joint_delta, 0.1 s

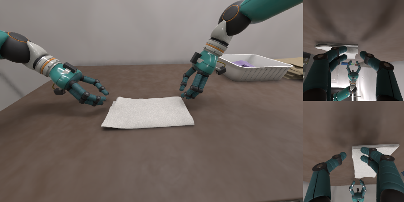R joints 94 53 -109 81 -51 44 26, 517 -158 42, 0 38 -92, -100 1 1, 34, tips 0 -26 146, 12 25 147, -12 25 146. L joints 73 58 -88 74 -33 49 -3, 508 151 42, -2 -74 -67, 100 -2 -1, 30, tips 0 24 145, 12 -23 147, -12 -23 147. Torso joints 484. Base. Head -4 38. Camera 194 -6 253, 79 -6 -61, -7 -100 0

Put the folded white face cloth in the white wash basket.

R507516503510499508493505t500497500i500503500m500503500 L505517504504503515500503t500502500i500499500m500498500 B500500500 E500499
